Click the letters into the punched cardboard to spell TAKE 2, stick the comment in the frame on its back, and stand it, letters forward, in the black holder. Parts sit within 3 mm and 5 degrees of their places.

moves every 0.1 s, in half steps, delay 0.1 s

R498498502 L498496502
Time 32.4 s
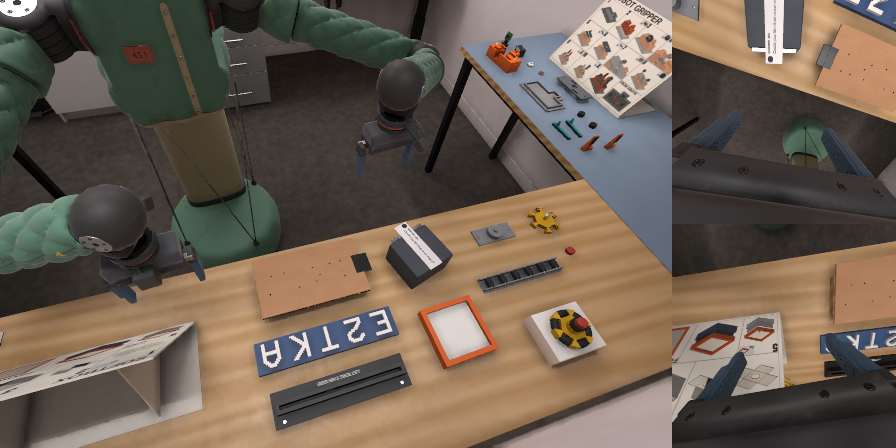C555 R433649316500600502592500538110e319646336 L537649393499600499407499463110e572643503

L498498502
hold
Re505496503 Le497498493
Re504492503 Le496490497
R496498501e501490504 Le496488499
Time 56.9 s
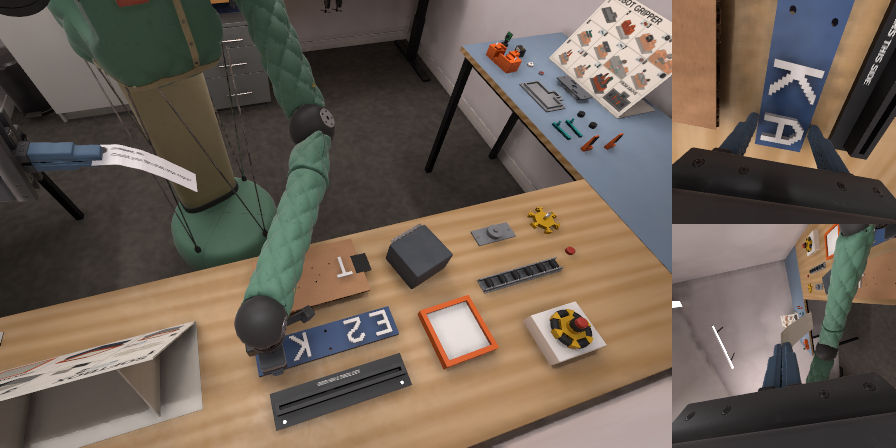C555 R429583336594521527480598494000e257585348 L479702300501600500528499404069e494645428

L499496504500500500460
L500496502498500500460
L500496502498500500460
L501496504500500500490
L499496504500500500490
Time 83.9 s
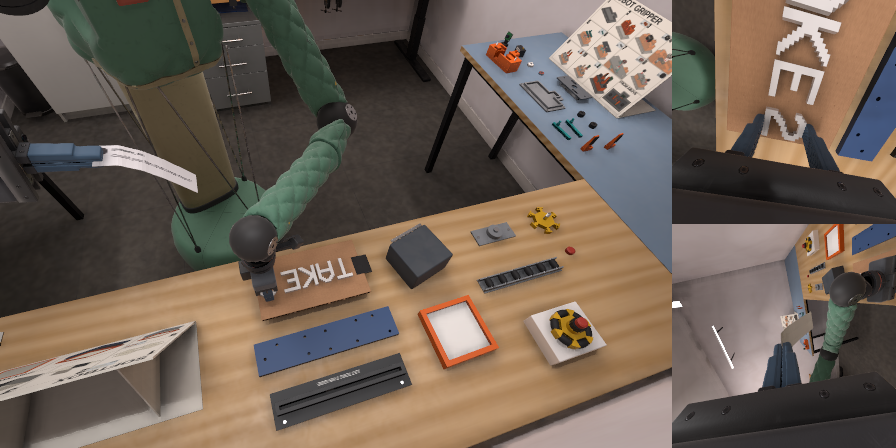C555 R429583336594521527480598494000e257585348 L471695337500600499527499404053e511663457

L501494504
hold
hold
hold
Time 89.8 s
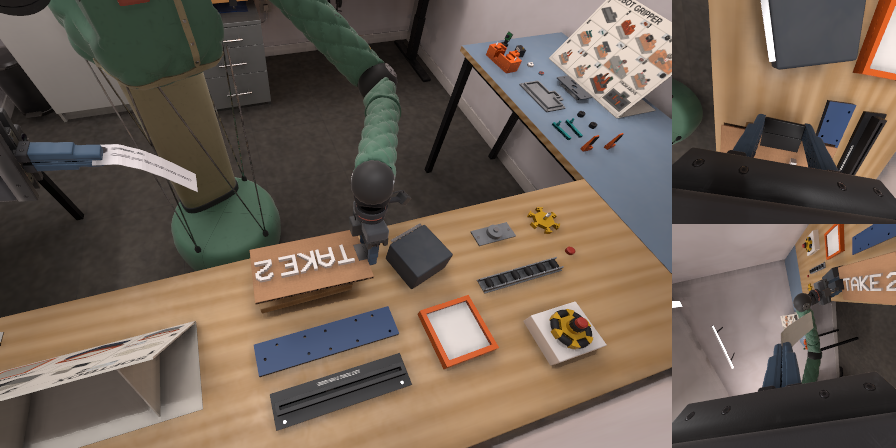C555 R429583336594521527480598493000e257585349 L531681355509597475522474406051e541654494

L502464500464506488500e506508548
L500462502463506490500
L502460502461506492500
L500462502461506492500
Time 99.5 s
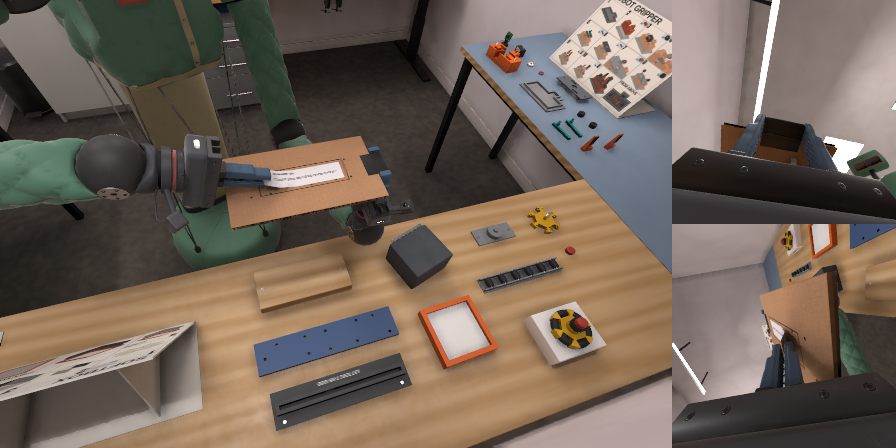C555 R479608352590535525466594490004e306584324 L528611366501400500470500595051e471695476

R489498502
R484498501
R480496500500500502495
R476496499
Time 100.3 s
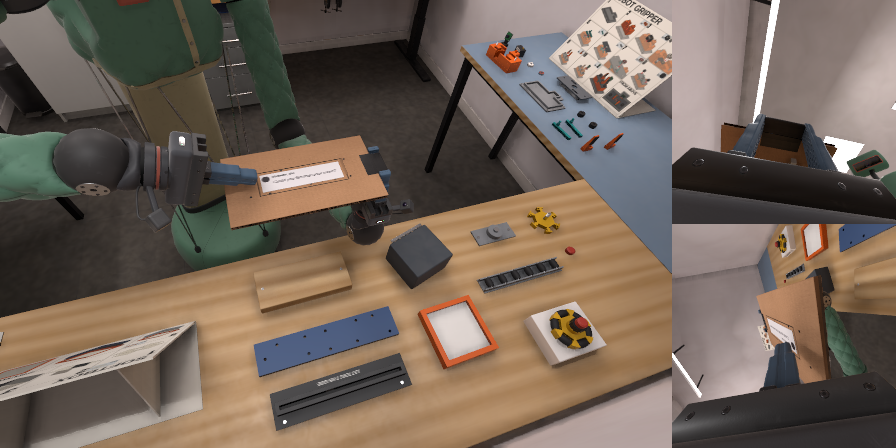C555 R478605352585546524456589487000e308576323 L528611366501400500470500595051e471695476

R579496531489500533500e627450479
R587502532489500533500e638450485 Le499496485
R588506530489500533500e642448494
R589510533489500533500
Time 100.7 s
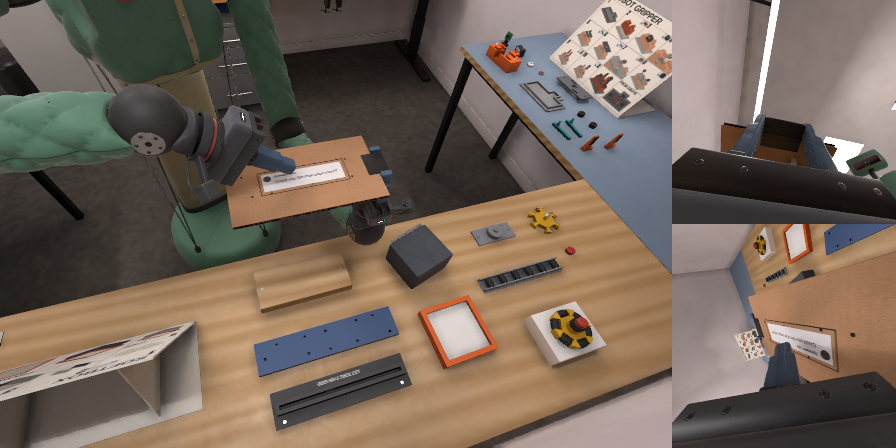C555 R494606357573565521438576482000e335564320 L528612366501400501470500595051e471696475

R578506528490500527500
R554516523492500517500
R528516512496500507500
R507508506
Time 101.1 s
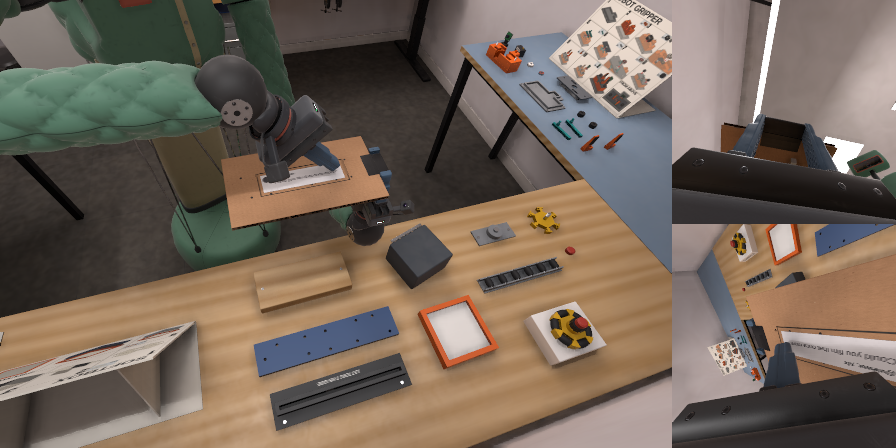C555 R510610361561577517426563478000e354559321 L528611366501400500470500595051e471696475

R488502500
R465500491
R450498486
R442498486e450506496
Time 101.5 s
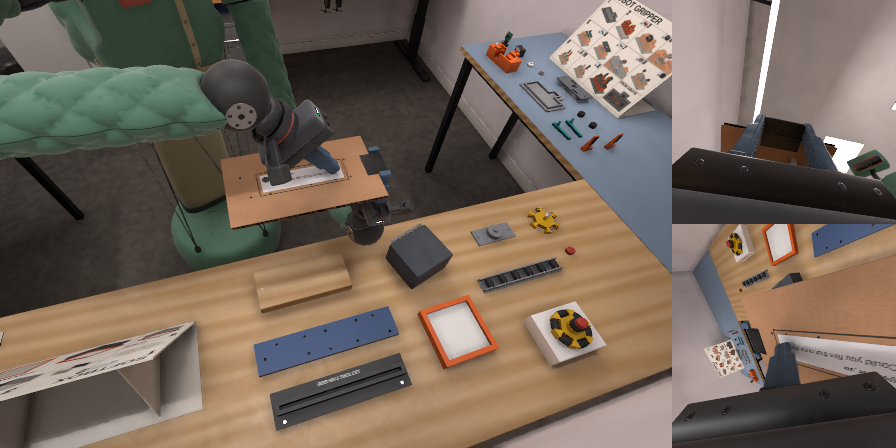C555 R505610360561577517426564478000e348560320 L528611366501400500470500595051e471696475

R442498486e450508496
R443496488
R442496486
R442498484
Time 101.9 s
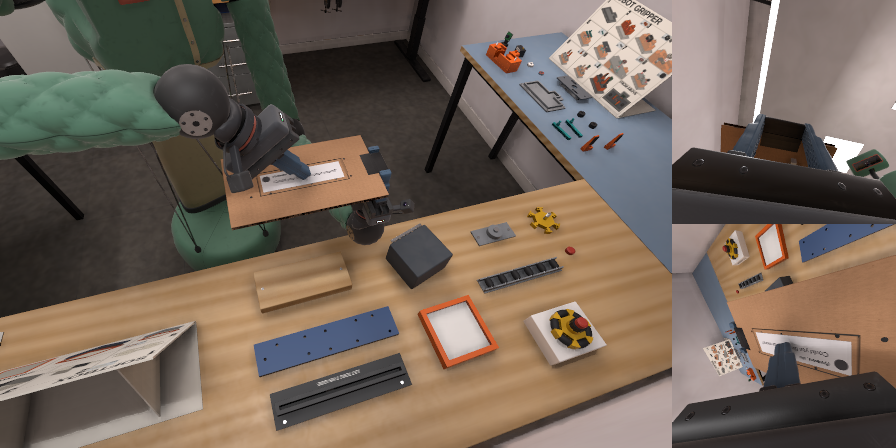C555 R492610356561577517426564478000e334560320 L528611366501400500470500595051e471694475

R442498484
R442498486
R447486489e456504505
R455466489e462494506
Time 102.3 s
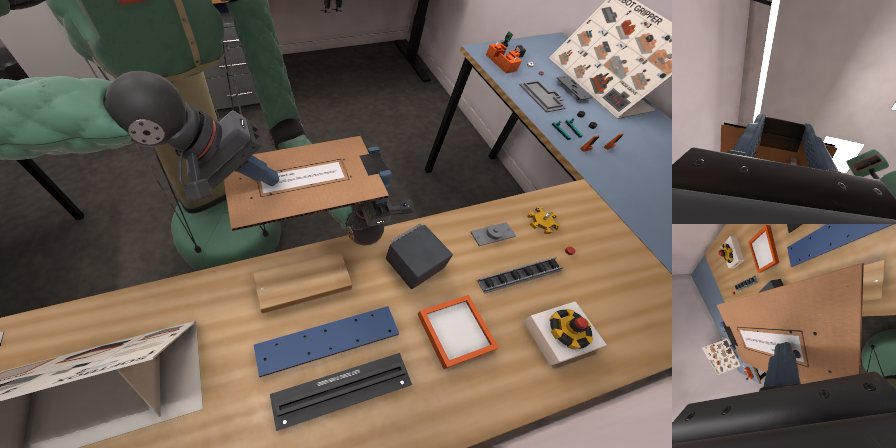C555 R479610352561577517426564478000e320561321 L528611366501400500470500595051e471694475

R471464494
R487482502
hold
R502498502
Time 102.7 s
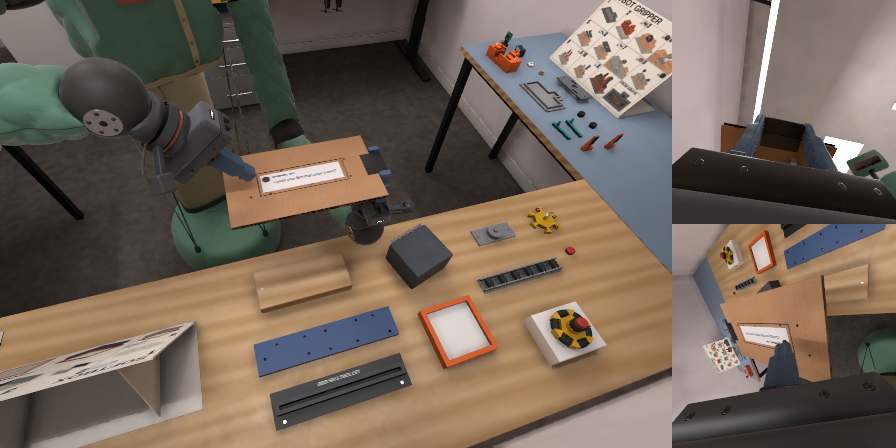C555 R473605351561577517426564478000e316560322 L528611366501400500470500595051e471695475

hold
R486486499
R465468493500500498500
R444450486501500496500
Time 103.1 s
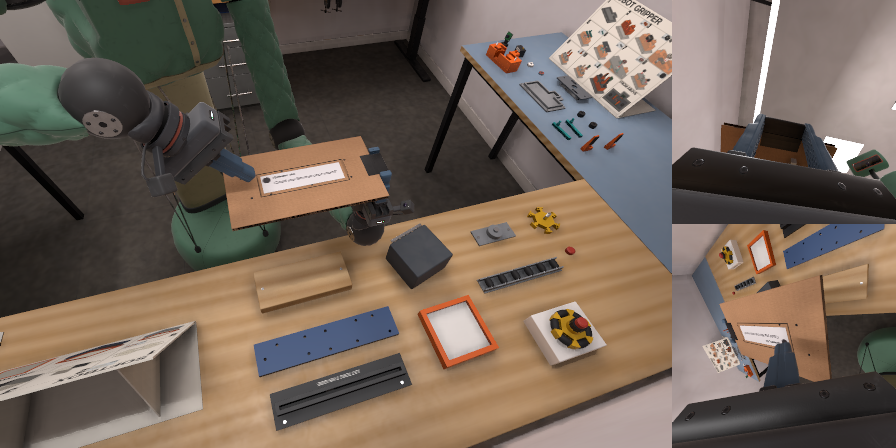C555 R471604350561577517426564478000e311560323 L528611366501400500470500595051e471695475

R428440481501500494500
R420434480501500494540
R419430479501500494540e419502526
R428436481503500495540e429498526
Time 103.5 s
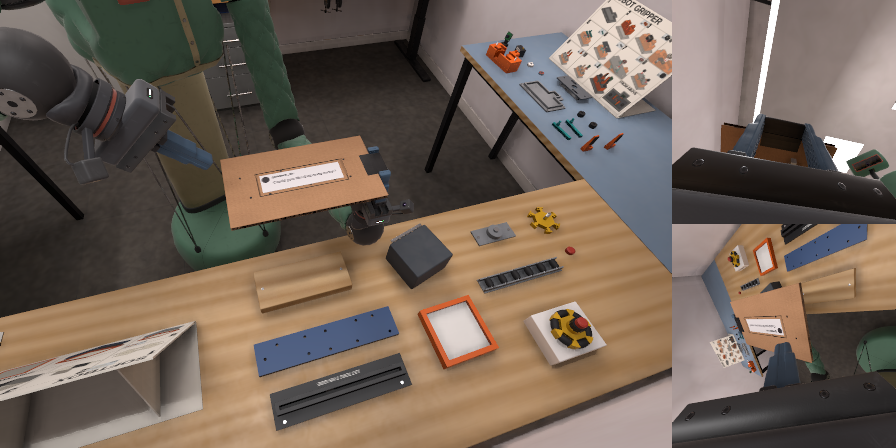C555 R455591345565574517429567479000e292560329 L528611366501400500470500595051e471695475

R440446482503500495540
R460464488501500496531
R482482496
hold
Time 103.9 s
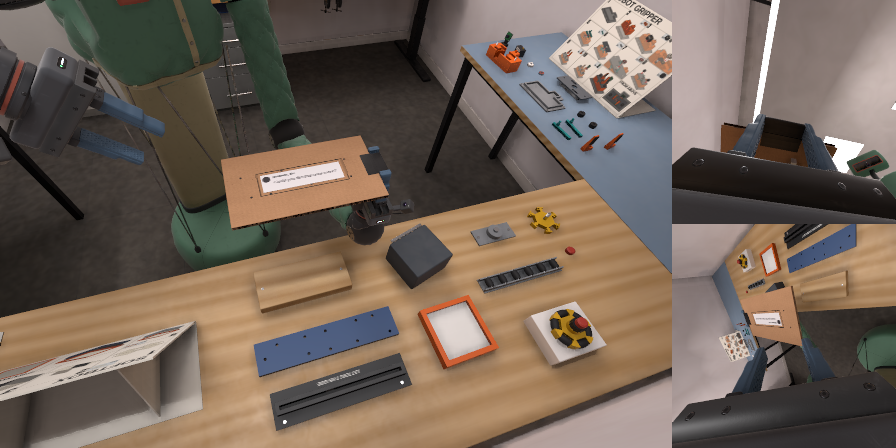C555 R443581342568571518431570480050e283560333 L528611366501400500470500595051e471695475

hold
hold
hold
hold
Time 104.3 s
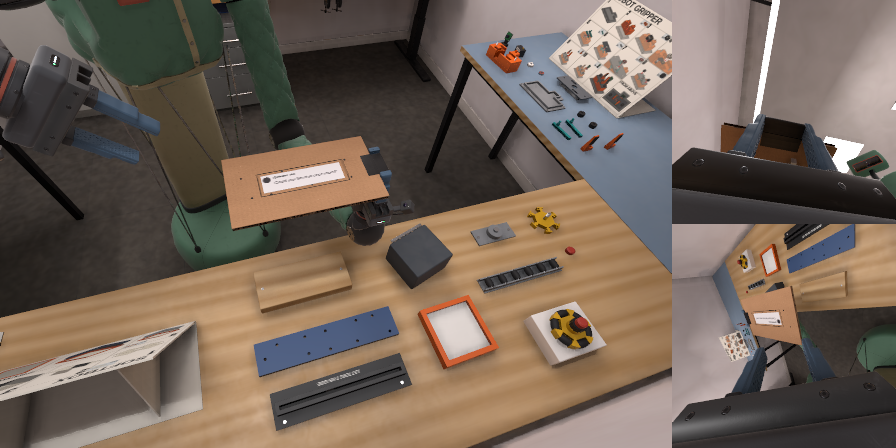C555 R444581342567572518431570480050e282560333 L528611366501400500470500595051e471695475

R497498504
hold
hold
hold
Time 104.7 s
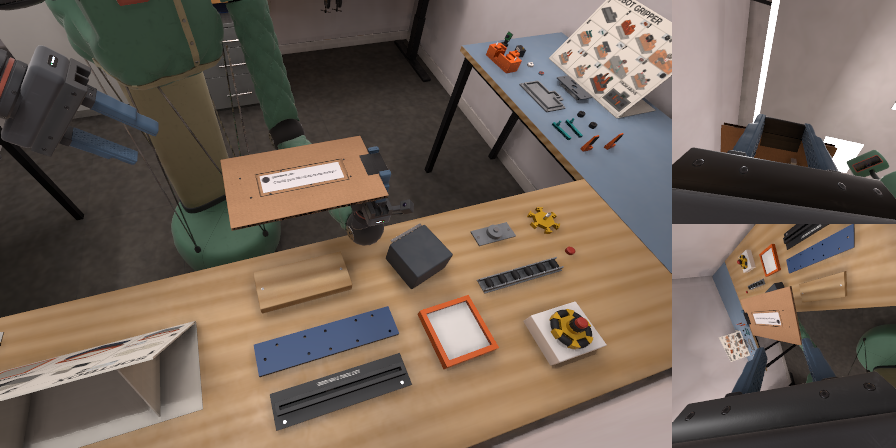C555 R443581342567572518431570480050e282560333 L528611366501400500470500595051e471695475

L504502493509500504500
R501496504 L504508480521502506500
L505514475529504510500
L506518471534502511500
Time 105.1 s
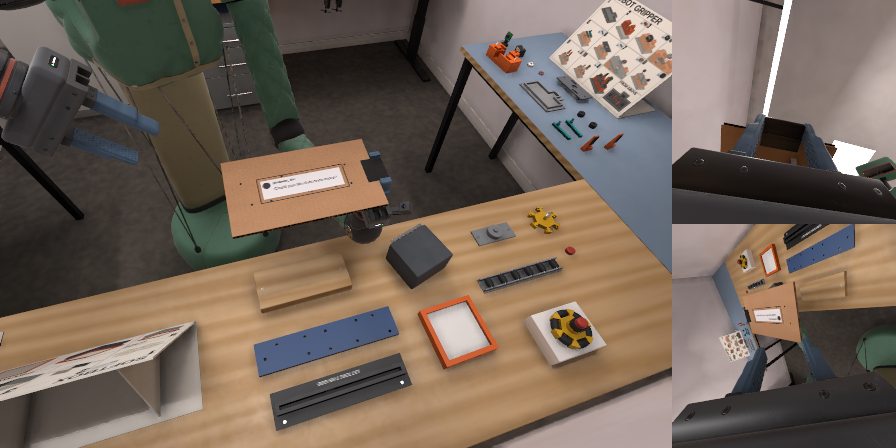C555 R443581342567572518431570480050e282560333 L529613361505401487472486595051e471697479

L507520467536502512500
L506524462536504512500
L506524458536504512500
L508526459537502510500e511502515
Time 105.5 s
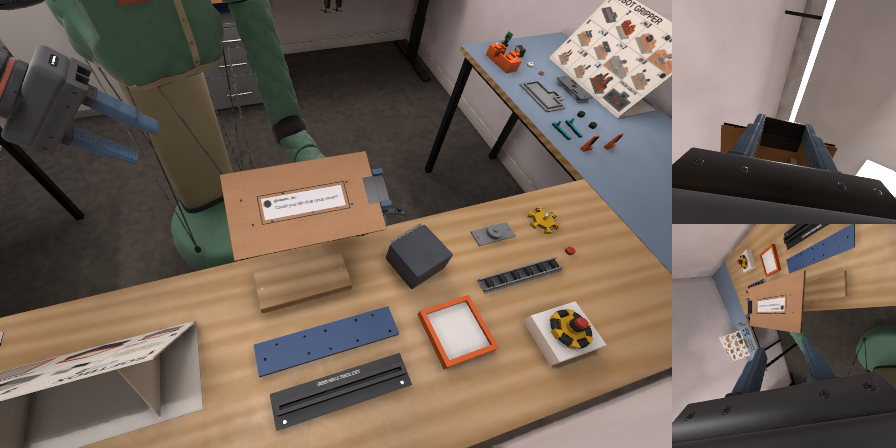C555 R443581342567572518431570480050e282560333 L530619352512409461475459588051e473699486

L510528459537502510500
L513530458536502512500
L513530456536500512500
L513528456536500512500
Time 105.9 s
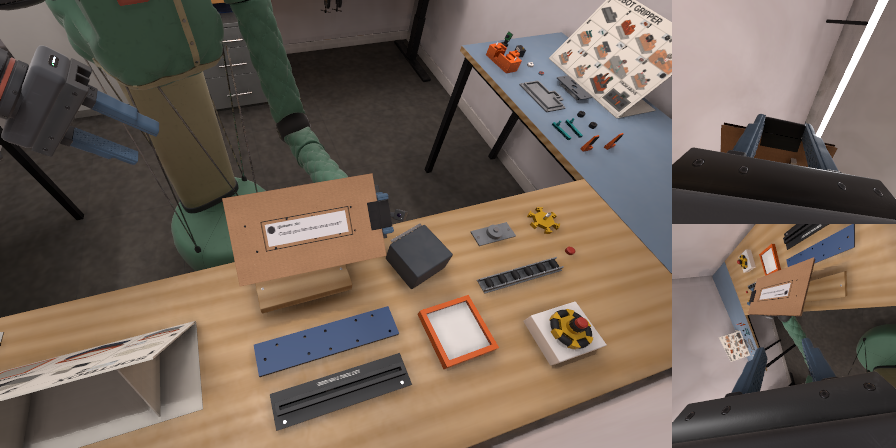C555 R443581342567572518431570480050e282560333 L532626342517424438479435573051e476699490

L516530452536502513500
L520532453536502513500
L518532453536500512500
L516534450536500512500
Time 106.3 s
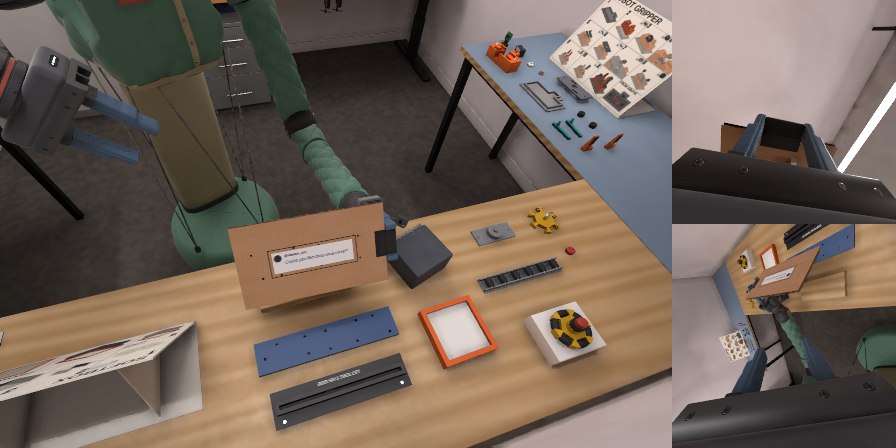C555 R443581342567572518431570480050e282560333 L536634330522445419486416553051e483697491

L519534447536500513500
L520534443538500514500
L522534443536500512500
L524538444536500513500
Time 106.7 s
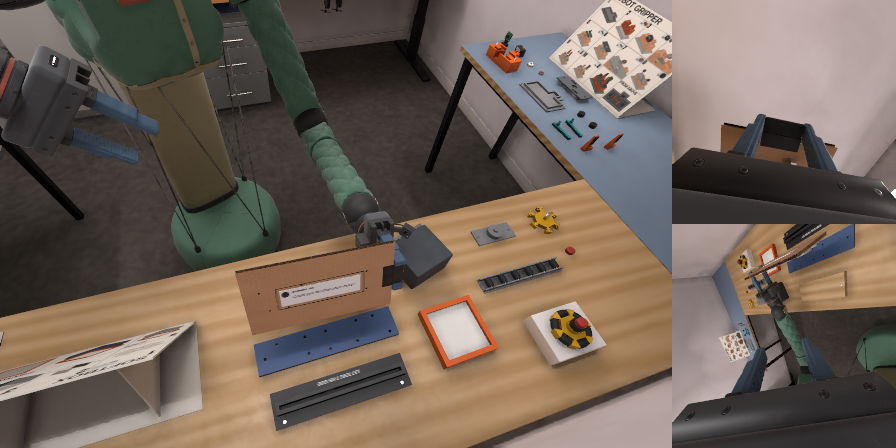C555 R443581342567572518431570480050e282560333 L540642317526471408493404528051e493691487

L525542440536500513500
L524542442536500513500e565444454
L524542442536500513500e564438448
L525544440536498515500e557434440
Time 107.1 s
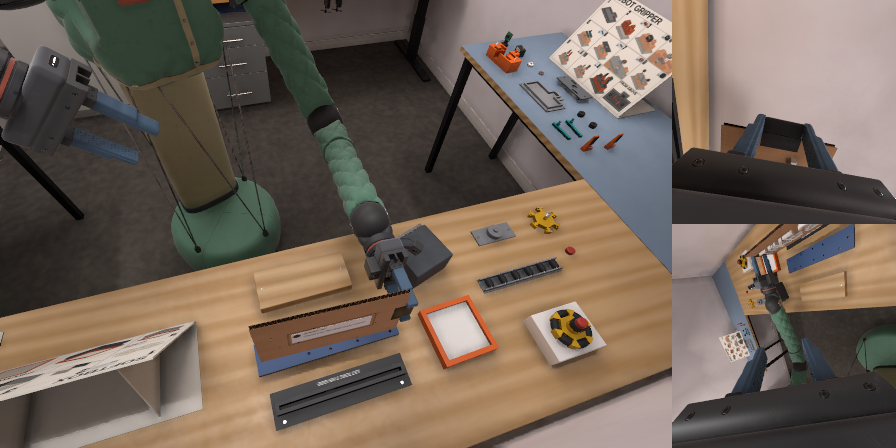C555 R443581342567572518431570480050e282560333 L545653303528499404502400501051e505681478

L527546436536498515500
L527548436534498515500
L523556446528500512500
L516564462520500510500
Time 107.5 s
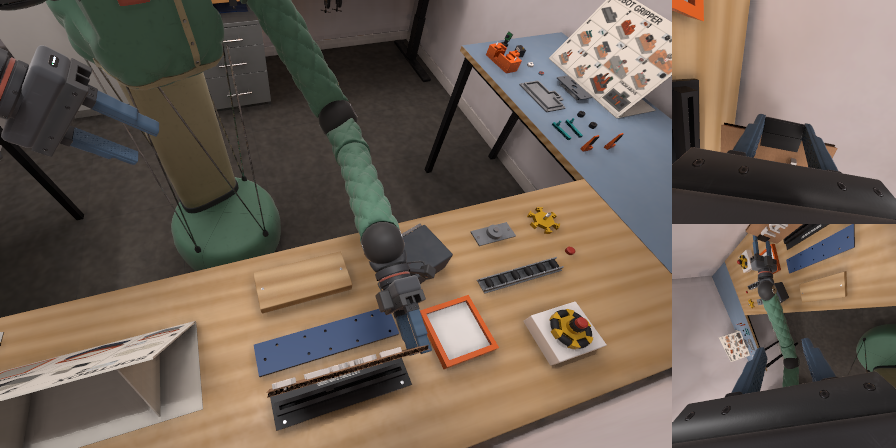C555 R443581341567572518431570480050e282560333 L551665289528525407511403477051e512668465

L508554483511500506500
L500536500e496490481
L499524506e497492487
L499514504e495492485
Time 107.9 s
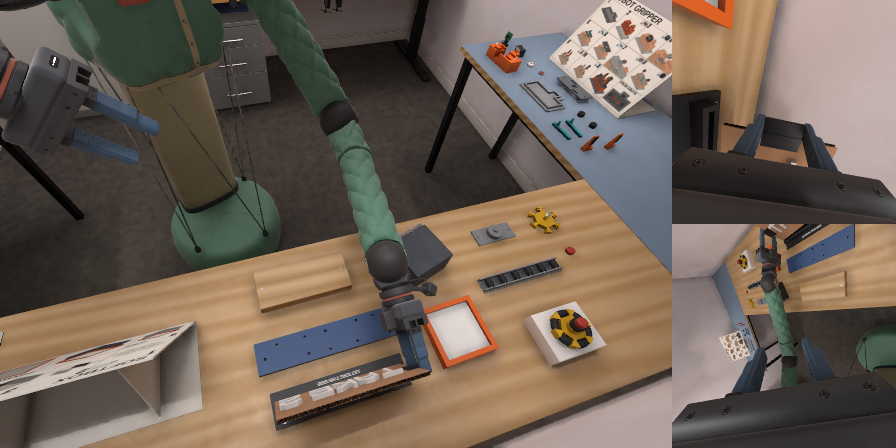C555 R443581342567572518431570480050e282560333 L552676286528531409513405472051e512666463

hold
L500500502
hold
hold
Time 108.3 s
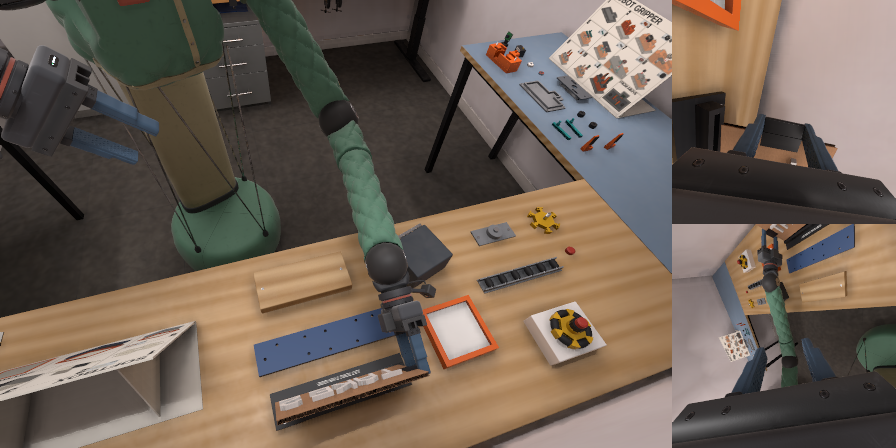C555 R443581341567572518431570480050e282560333 L552677286528531409513405472051e512667462

L499496504
hold
L499496506
hold
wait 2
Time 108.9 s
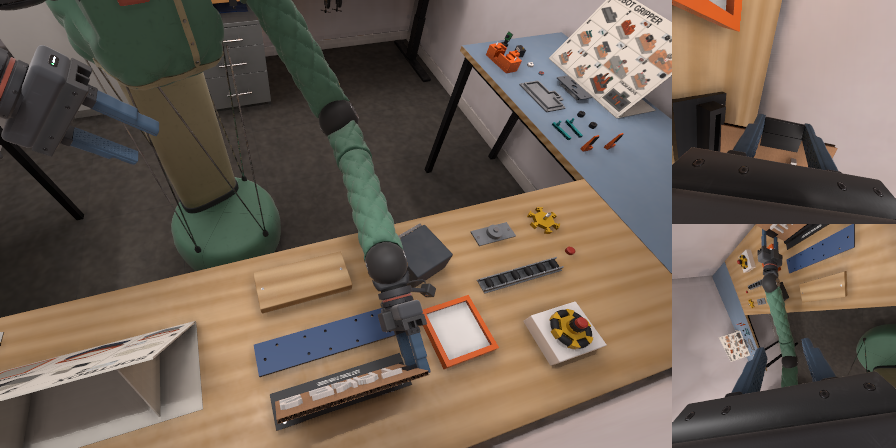C555 R443581342567572518431570480050e282560333 L552677287528531409513405472051e512667463

L498504502
L498510500500498500500
L498510500
L500506502
L502502500
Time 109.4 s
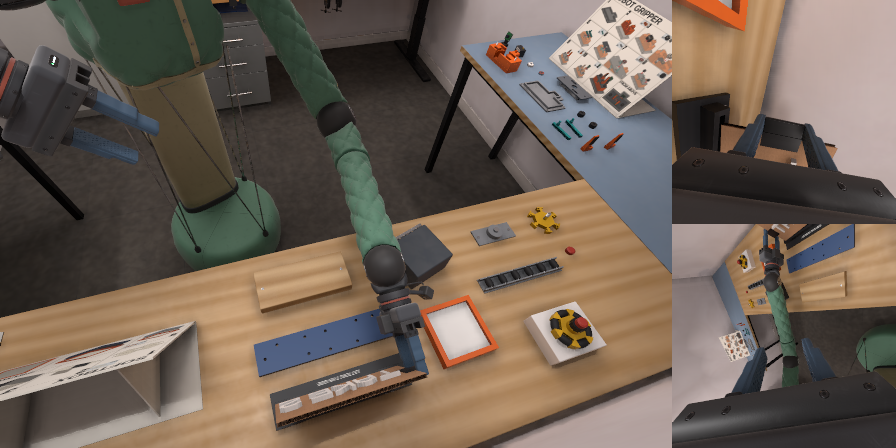C555 R443581342567572518431570480050e282560333 L552679286529531409513405472051e510668462

L502500498498500502500
L499498506488500498500
L495498515477500493500
L492498519469498490500
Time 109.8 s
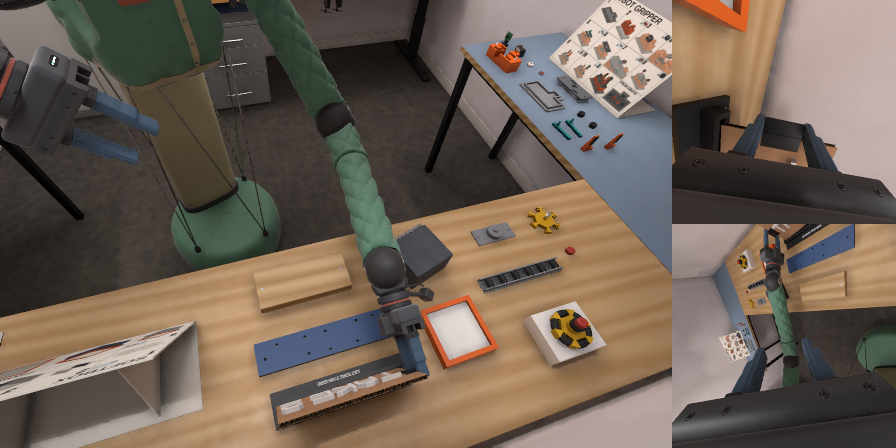C555 R443581342567572518431570480050e282560333 L552680287529525408512403477051e507671463

L493498523467498489500
L494502517477498493500
hold
hold
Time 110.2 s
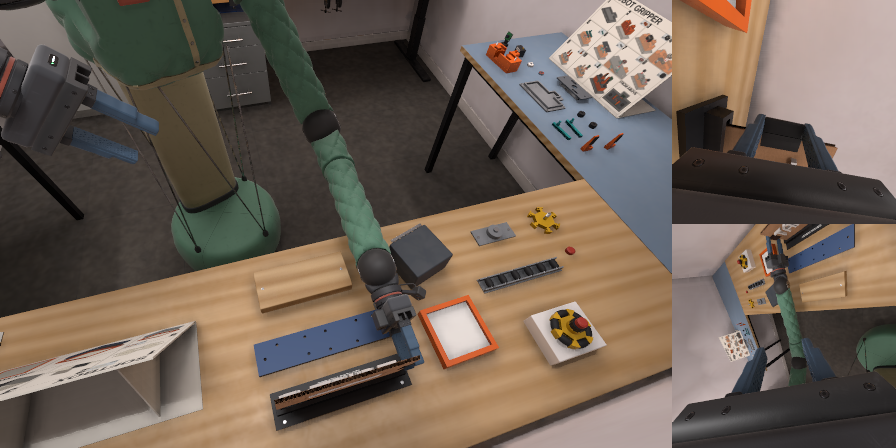C555 R443581342567572518431570480050e282560333 L550680290531506405506400495051e498678465

hold
hold
hold
L502496509492500498500
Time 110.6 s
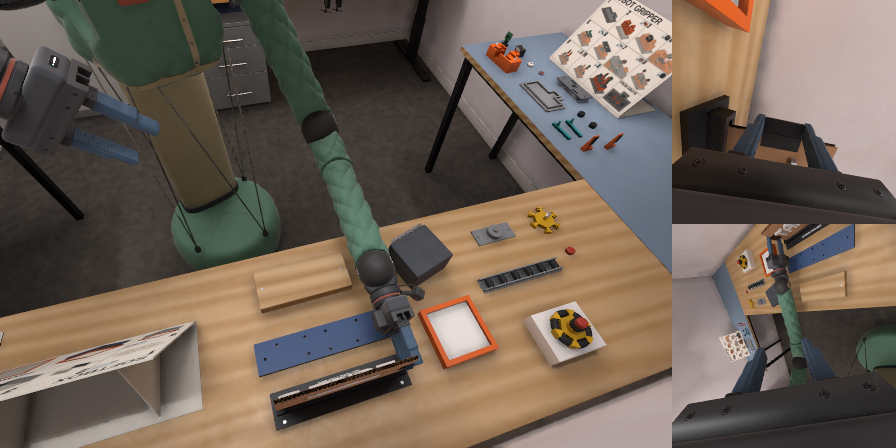C555 R443581342567572518431570480050e282560333 L551680290531507405506400495051e498678465

L505496515486500497500
L507498514488498498500
L507500507
L503500505500500498500
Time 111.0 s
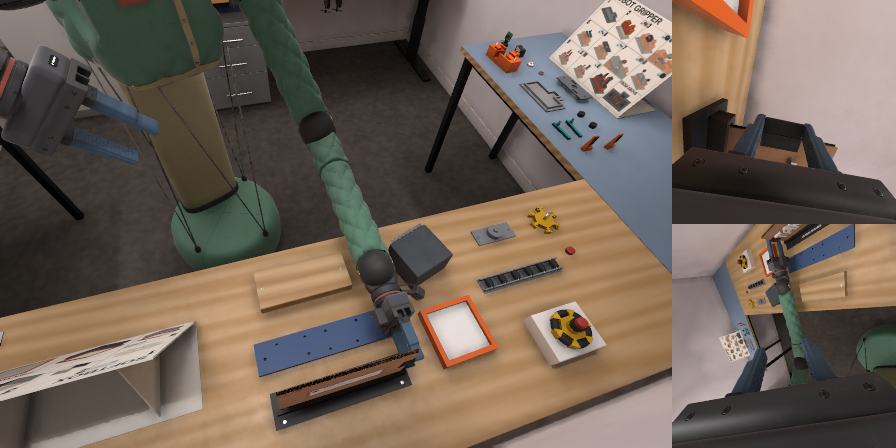C555 R443581342567572518431570480050e282560333 L552681292531499405505400502051e495680466

L501500504501500496500
L498502502501500494500
L496504501503500495500
L496504501
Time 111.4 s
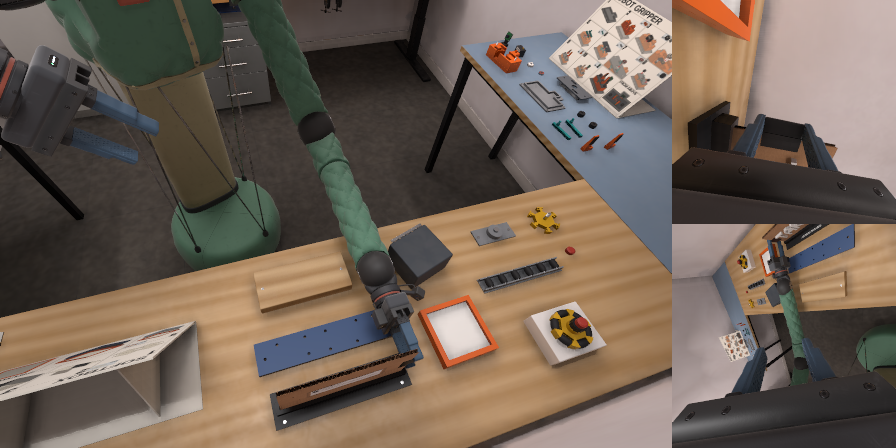C555 R443581342567572518431570480050e282560333 L552682292531499405501400501051e495680466

L495504503504500499500
L497502504
L497502505502502500500
L496500507500502500500
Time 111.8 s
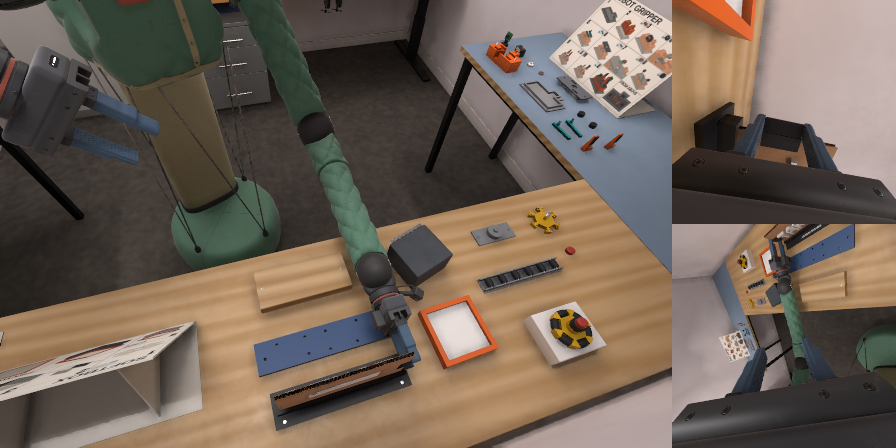C555 R443581342567572518431570480050e282560333 L551683291531501405499400499051e495680466

hold
hold
L497500505502500500515
hold
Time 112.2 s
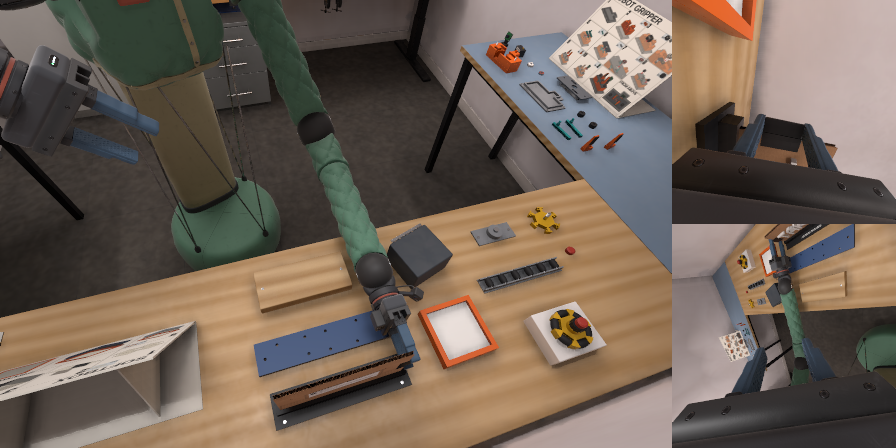C555 R443581342567572518431570480050e282560333 L551683291531500405498400500051e495681466

hold
hold
L501496506
L498496518
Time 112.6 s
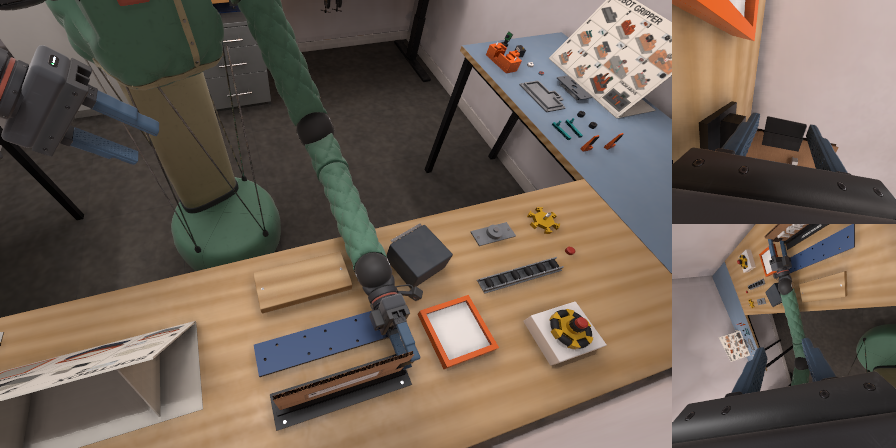C555 R443581342567572518431570480050e282560333 L551684292531500405499400499066e495681467

L495496536
L490490551
L484476556
L482454556e514514544
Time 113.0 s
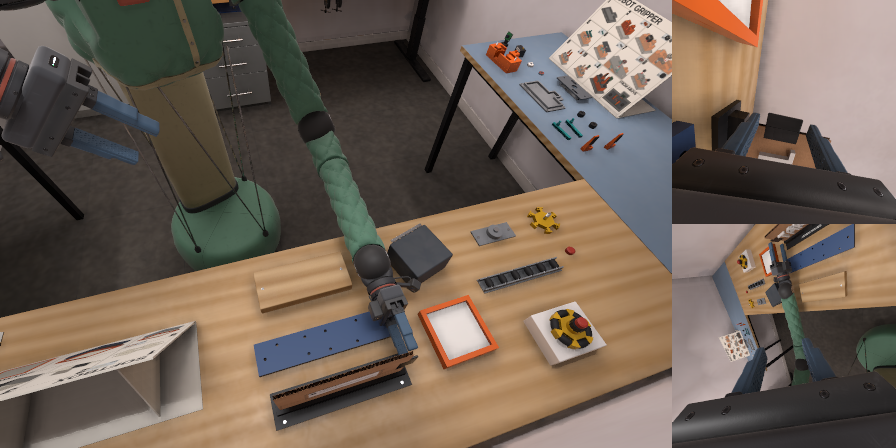C555 R443581342567572518431570480050e282560333 L549682300531501405499400499066e495686477

L482434549e519506539
L487436542e517502528
L487448534
L494472519
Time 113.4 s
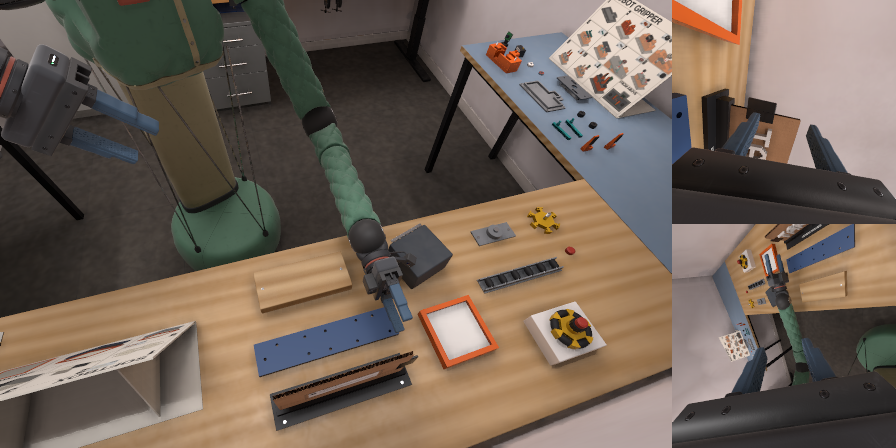C555 R443581342567572518431570480050e282560333 L546670310531501405499400499066e498688486

hold
L500496502
hold
hold
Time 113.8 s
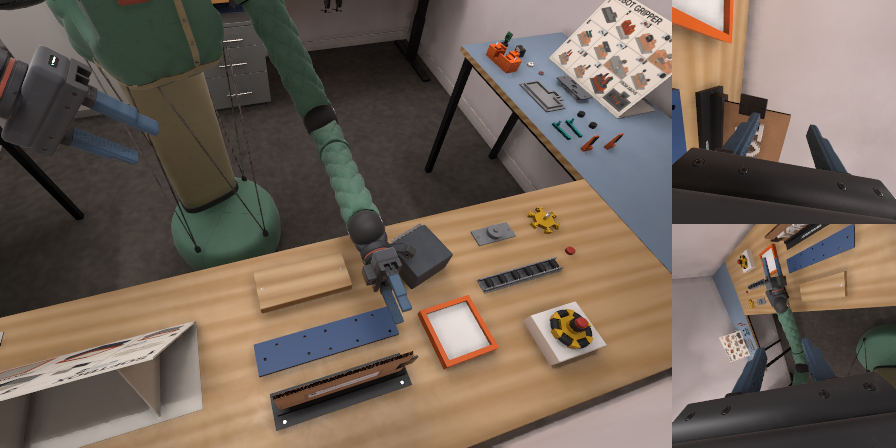C555 R443581341567572518431570480050e282560333 L545668311531501405499400499066e498688486

hold
hold
hold
hold
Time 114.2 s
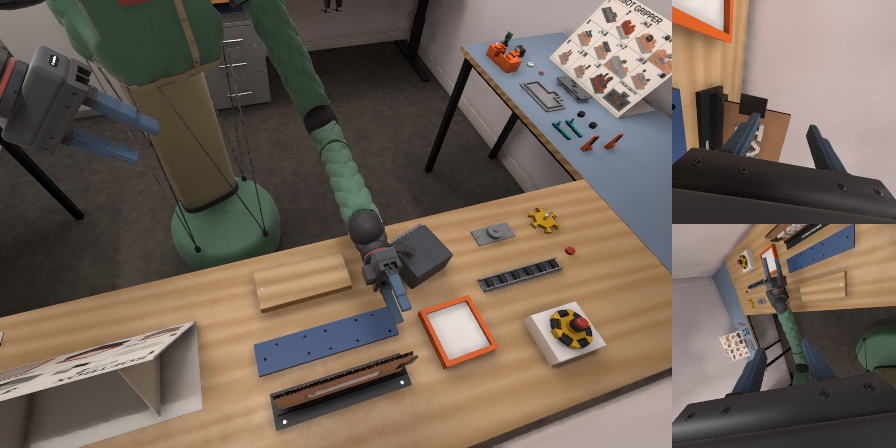C555 R443581342567572518431570480050e282560333 L545668311531500405499400499066e498688486

hold
hold
hold
hold
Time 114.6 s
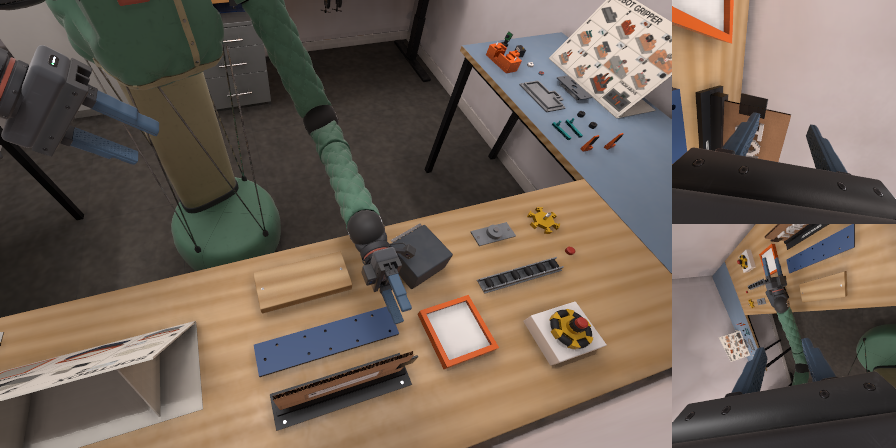C555 R443581342567572518431570480050e282560333 L545668311531500405499400499066e498688486

done
